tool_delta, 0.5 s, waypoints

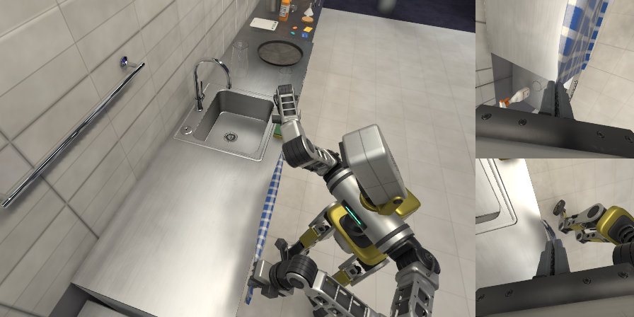R 243 844 821, 20 98 -7, 93 -21 -29, 3. L 74 840 212, -47 88 10, 83 48 -28, 3. Camera 1096, 3 78 63, 100 -3 0

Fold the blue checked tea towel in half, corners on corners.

R503522543480501502502 L504536520485502501502
